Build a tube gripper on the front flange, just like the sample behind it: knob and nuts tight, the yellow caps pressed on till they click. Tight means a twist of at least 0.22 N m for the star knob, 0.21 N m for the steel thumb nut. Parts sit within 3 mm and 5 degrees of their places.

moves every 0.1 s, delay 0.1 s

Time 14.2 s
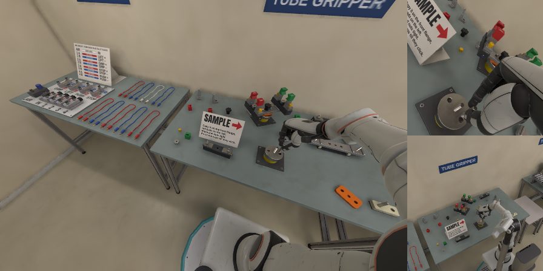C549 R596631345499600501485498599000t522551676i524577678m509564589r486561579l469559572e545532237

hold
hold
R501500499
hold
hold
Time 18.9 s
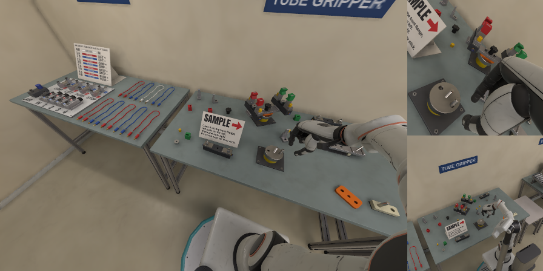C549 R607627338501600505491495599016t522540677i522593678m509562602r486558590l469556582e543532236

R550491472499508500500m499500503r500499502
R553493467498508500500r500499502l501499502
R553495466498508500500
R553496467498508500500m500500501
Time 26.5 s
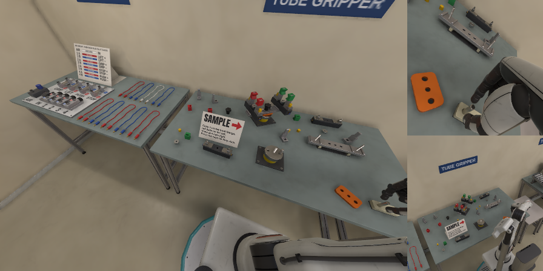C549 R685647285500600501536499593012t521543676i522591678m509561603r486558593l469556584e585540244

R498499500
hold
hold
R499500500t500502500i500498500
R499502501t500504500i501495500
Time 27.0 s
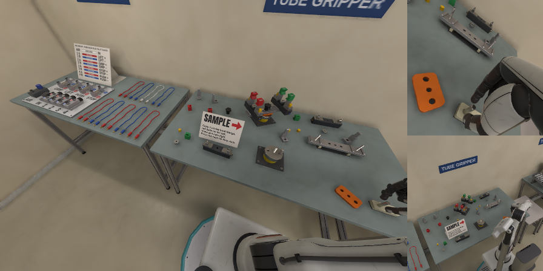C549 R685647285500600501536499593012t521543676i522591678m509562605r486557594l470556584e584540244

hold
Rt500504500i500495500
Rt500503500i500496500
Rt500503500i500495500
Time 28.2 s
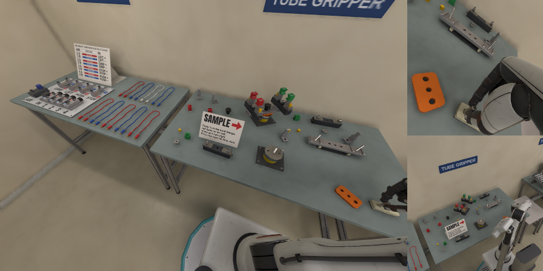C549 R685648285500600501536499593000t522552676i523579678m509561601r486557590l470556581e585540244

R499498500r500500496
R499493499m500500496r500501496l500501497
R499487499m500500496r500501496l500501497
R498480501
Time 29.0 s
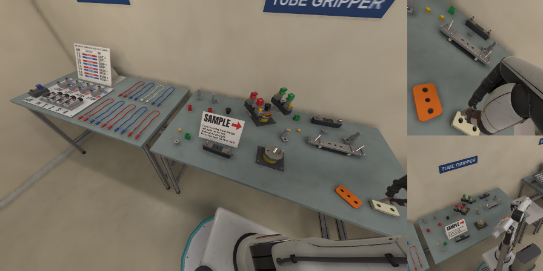C549 R682637289501600501534499594000t522552676i524578678m509562591r486558581l469559573e579538245

R461479530500494500500t503517494m500502498r500502499l500501499
R454479534500493500500
R453480537500492501500r500502499
R450481540500492501500
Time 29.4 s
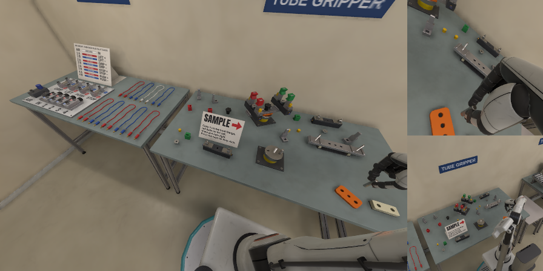C549 R664628303501600500525499597000t522552676i524579678m509564589r486560580l469560572e566534245

R450484538500492501500
R448484539501492501500
R448485538501492501500
R448488535501492501500
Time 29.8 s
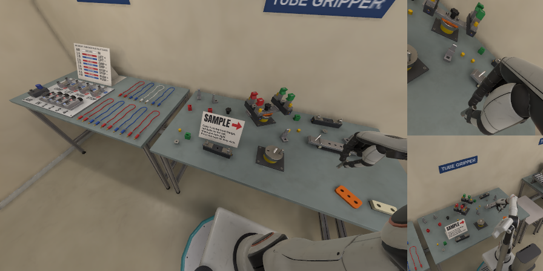C549 R645621318502600500515500599000t522552676i524579678m509564589r486561580l469560572e553532243

R447490534502492501500
R445492532502492501500
R444493530501492501500
R443495527501491502500
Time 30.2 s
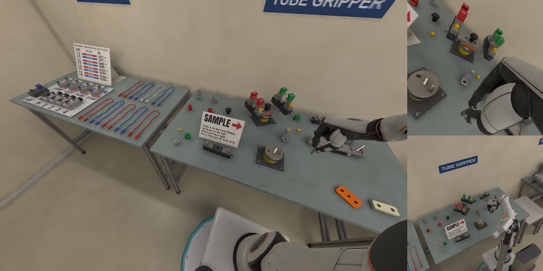C549 R619617334502600501501499600000t522552676i524579678m509564589r486561580l469560572e544532238

R445497523501492502500
R449498521502493501500
R454500518502494501500
R464505514501495501500
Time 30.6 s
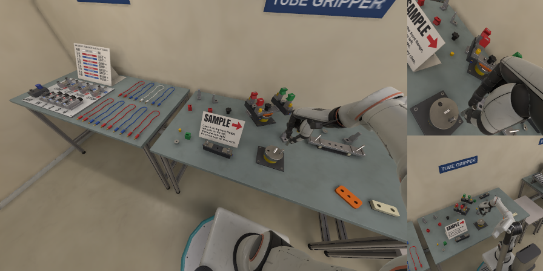C549 R595616345502600501490499599000t522552676i524579678m509564589r486561580l469560572e541533232

R471510510501496502500
R482518506501497502500
R492524503
R497527501
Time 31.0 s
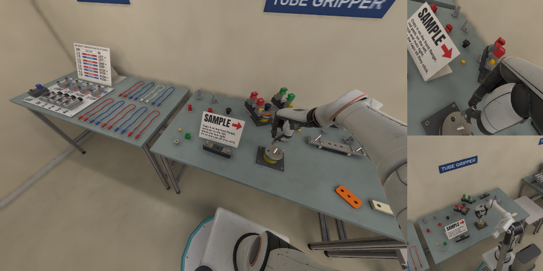C549 R585620348501600501484499599000t522552676i524579678m509564589r486561580l469560572e542533230

R499524499t504517495
R500517499
R501510498
R501504499
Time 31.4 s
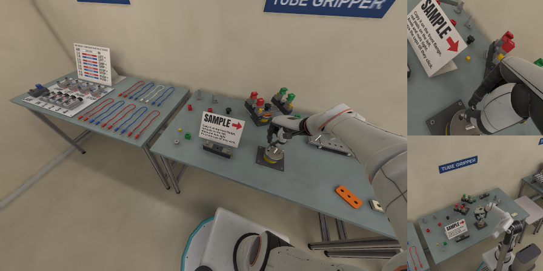C549 R584631349500600502484499599000t523552676i524579678m509564589r486561580l469560572e543532233

R500501499
hold
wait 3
R501500500
hold
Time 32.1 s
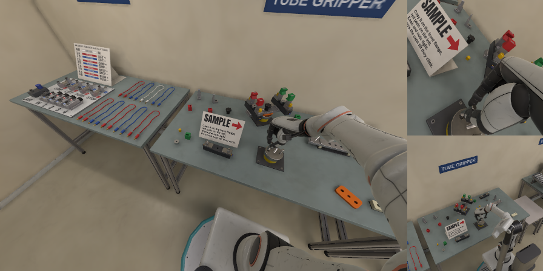C549 R584632348500600502484498599000t523552676i524579678m509564589r486561580l469560572e543532233

R501500499
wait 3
R501500499
R502501498501500500500
R502502498
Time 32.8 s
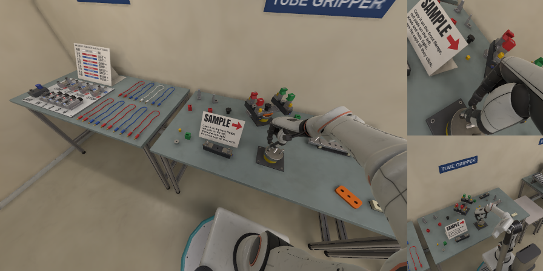C549 R584632348501600502484498599000t523552676i524579678m509564589r486561580l469560572e544532233

R502501498501500499500
R501501499
R500503499501500500500
R500505499
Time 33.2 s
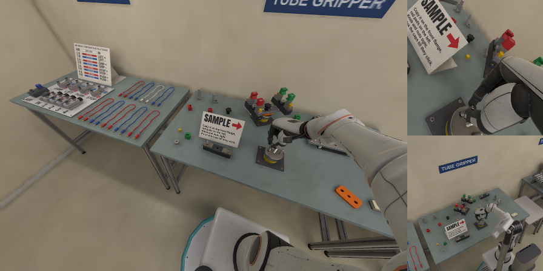C549 R585633348501600503484497599000t523552676i524579678m509564589r486561580l469560572e543532233

R501505498
R501505499
R501505499
R500505500
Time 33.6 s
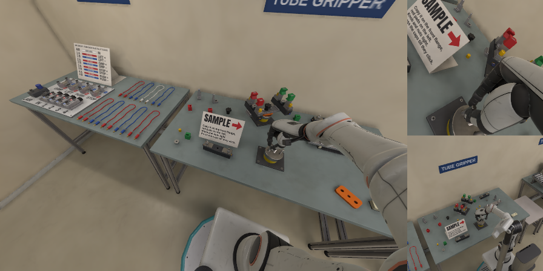C549 R585635348501600504484496599000t523552676i524579678m509564589r486561580l469560572e544532233

R500505500
R500505499
R500505498
R500505499
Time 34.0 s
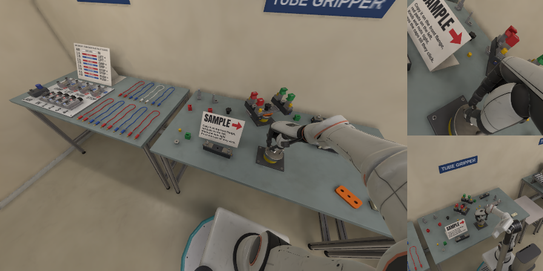C549 R585638348501600504484496599000t523552676i524579678m509564589r486561580l469560572e544532234

R500499500
R500499499
hold
hold
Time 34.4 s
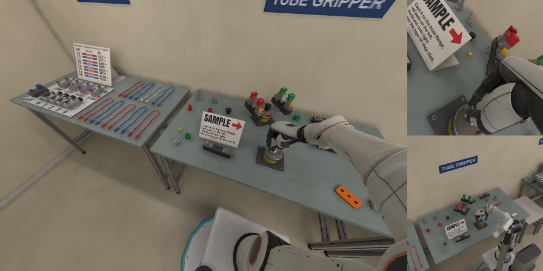C549 R585638348501600504484496599000t523552676i524579678m509564589r486561580l469560572e544532234

hold
hold
Rt502514495i501486495
R501499499t501506498i500494498
Rt500499500i501500500
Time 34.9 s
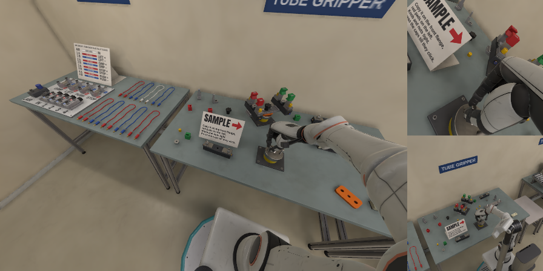C549 R585638347501600504484496599000t523552676i523579678m509564589r486561580l469560572e544532234

R500498500t500499500i501501500
R500498500t500499500i500502500
R500497500t500498500
R500493500t500496500i499505500m500500501r500500501l500500501
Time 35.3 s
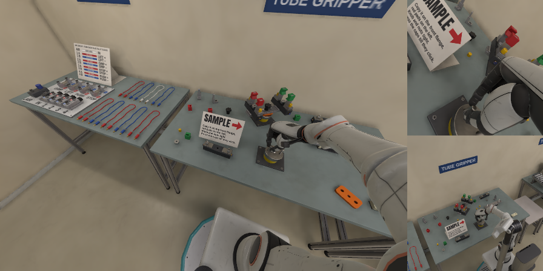C549 R585637347501600504484496599002t523550676i524581678m509564589r486561580l469560572e544532234

R501488499t499491500i498510500m500500503r500500504l500499502
R506483497500502500500t499493500m500498510r500499506l501497507
R512481495500505500500i499506500m500496509r500495507l502495507
R521482491499509501500m499499509r500497508l501498507
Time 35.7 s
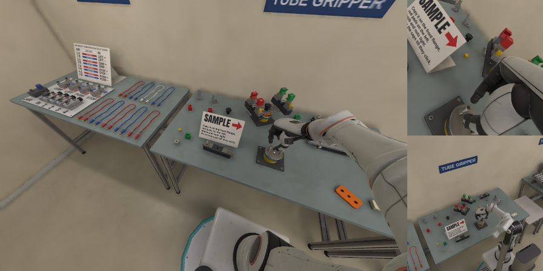C549 R587632347501600504486496599014t522542676i522591678m510562596r486560585l469557577e543532232

R531487486499512500500m499502505r500499506
R542491481499516500500m499502505r500500503l500501504
R548494477499520500500r500500503
R551498475499522500500l501500502
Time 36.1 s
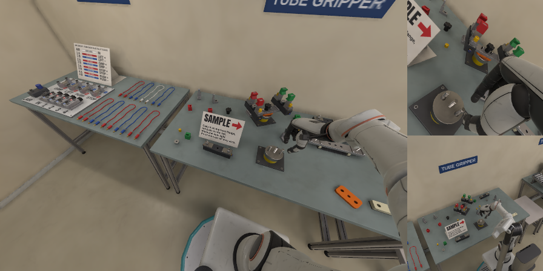C549 R602626340501600503508497600015t522541676i522592678m509563603r486557592l469556583e540533230

R551501473498522500500m500499502
R550503471498522500500i499500500
R549504469498523499500
R546507467498523499500
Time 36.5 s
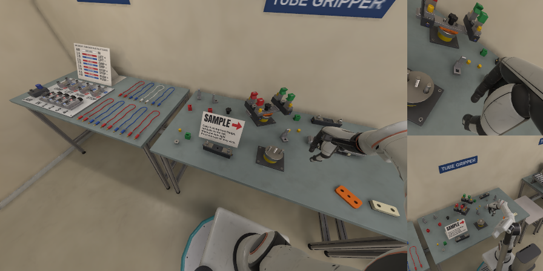C549 R624627328499600502541498591015t522541676i522593678m509562605r486557594l470556585e539533233

R545510464498522499500
R544512462498522499500
R543513460498522499500
R540515461498521499500
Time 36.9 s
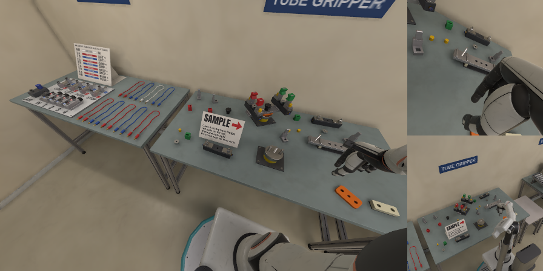C549 R643631312498600501569500572015t522541676i521593678m509562605r486557594l470556585e540532236

R534517464498518499500
R526518470498515498500
R521518474498512498500
R514518483499508499500
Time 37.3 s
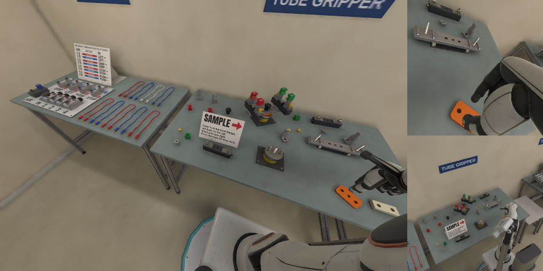C549 R657639298498600501586501552015t522541676i521593678m509562605r486557594l470556585e545532240

R508518491499505499500
R504515496
R500511499
R499505500499500499500
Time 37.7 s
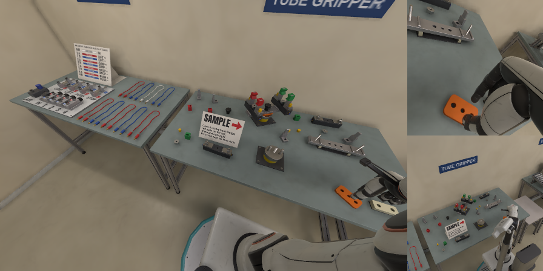C549 R660645294498600501589501546015t522541676i521593678m509562605r486557594l470556585e550532242

hold
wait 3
R499500500
hold
hold
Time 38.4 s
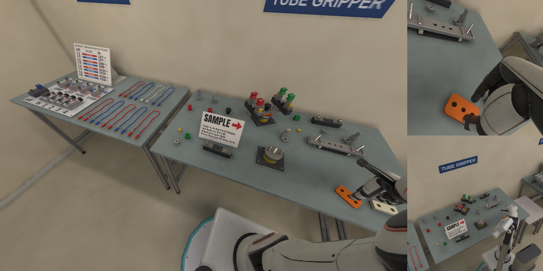C549 R660646294499600500589501546015t522541676i521593678m509562605r486557594l470556585e550532242

hold
Rt499498500i499502500
Rt499487503i499516503
Rt499467503i499536502
Rt500458501i499542499
Rt501461496i501536495
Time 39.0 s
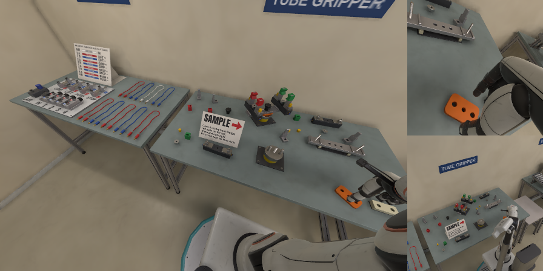C549 R660646294499600500589501546053t521517680i520621681m509562606r486557594l470556585e550532242

Rt501476495
hold
Ri500502499
hold
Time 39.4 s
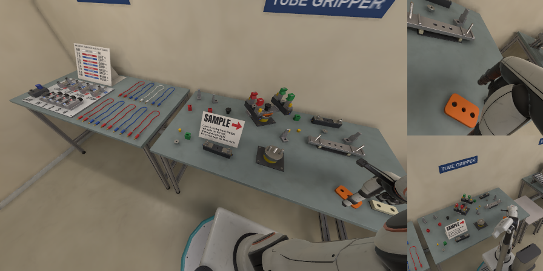C549 R660646294499600500589501546098t522485675i521648677m509562606r486557594l470556585e550532242

Rt500499500
hold
hold
hold
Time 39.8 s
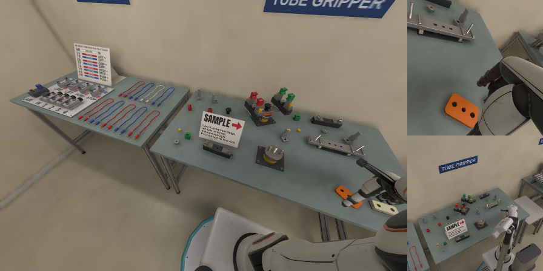C549 R660646294499600500589501546097t521484675i521643678m509562606r486557594l470556585e550532242

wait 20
R500504503t500508501i500498500
R501508506t500514501i500493500
R502514507t500515501i500492500
R502518505t500513500i500493499
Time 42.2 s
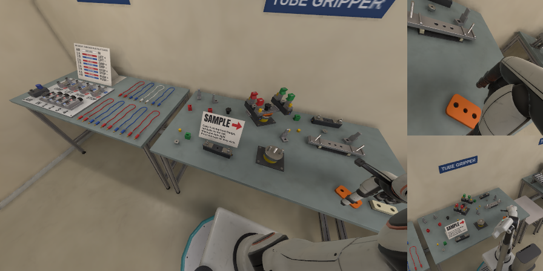C549 R660648295499600500589501546086t522493676i521638679m509562606r486557594l470556585e552532243

R501519503t500513500i500492499
R500516502t500513500i500490499
R499511501t500512500i500489500
R499507500t500510499i500488500
